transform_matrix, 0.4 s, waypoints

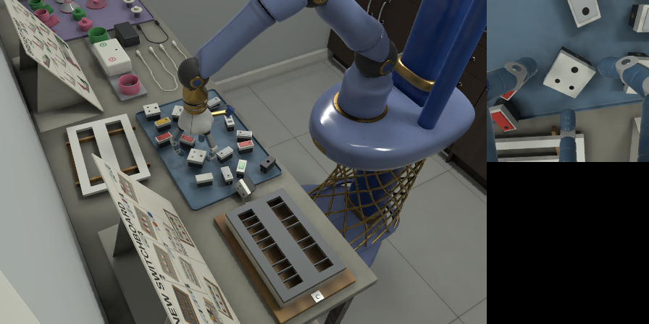R 556 -86 60, 0 0 -100, 66 75 0, 67, tips 0 -42 147, 36 21 147, -36 21 146. Base. Camera 891 678 927, -36 -57 -74, -87 49 5
matrix: -0.751 0.660 -0.003 0.556 0.660 0.751 -0.002 -0.086 0.001 -0.003 -1.000 0.060; gripper: 0.067; thumb: 0.000 -0.042 0.147; index: 0.036 0.021 0.147; middle: -0.036 0.021 0.146
base: 0.000 0.000 0.000

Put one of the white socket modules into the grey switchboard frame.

matrix: -0.751 0.660 -0.003 0.557 0.660 0.751 -0.001 -0.085 0.001 -0.003 -1.000 0.040; gripper: 0.068
